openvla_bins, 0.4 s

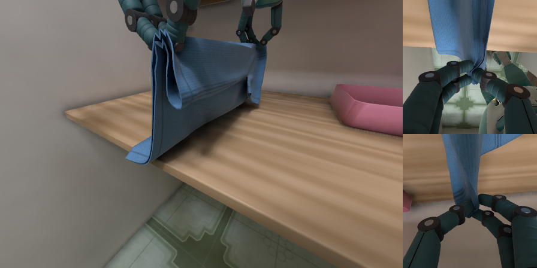R 158 -248 379, 27 45 85, -84 -33 44, 0, tips 0 -4 145, 12 18 145, -12 7 148. L -34 -96 129, 0 87 50, 84 27 -47, 0, tips 0 11 145, 12 -3 146, -12 -3 146. Base. Head -3 30. Camera 948, 0 -87 -50

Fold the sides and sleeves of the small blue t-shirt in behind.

132 131 136 130 129 127 0 128 128 128 128 128 128 128 128 128 132 131 135 130 126 131 0 128 128 128 128 128 128 128 128 128 128 128 128 128 128
